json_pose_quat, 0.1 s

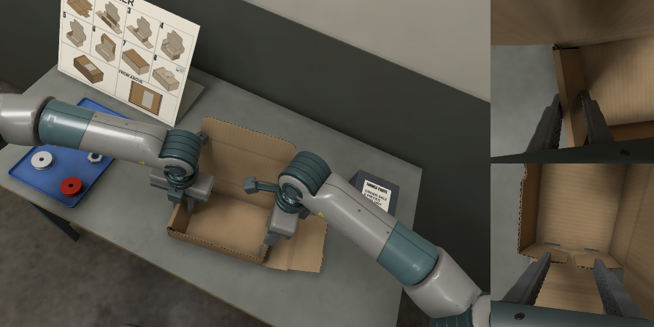R 541 -271 84, 0 -1 -100, 100 -6 0, 66. L 554 -47 42, 1 0 -100, -6 -100 0, 28. Camera 266 -156 806, 51 -2 -86, 20 -97 14
{"right": {"position": [0.541, -0.271, 0.084], "rotation": [0.002, 0.730, 0.684, -0.003], "gripper": 0.066}, "left": {"position": [0.554, -0.047, 0.042], "rotation": [0.000, -0.999, 0.032, -0.003], "gripper": 0.028}}

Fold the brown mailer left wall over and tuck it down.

{"right": {"position": [0.541, -0.271, 0.077], "rotation": [-0.001, 0.729, 0.684, -0.003], "gripper": 0.068}, "left": {"position": [0.553, -0.044, 0.038], "rotation": [0.002, -0.999, 0.032, -0.001]}}
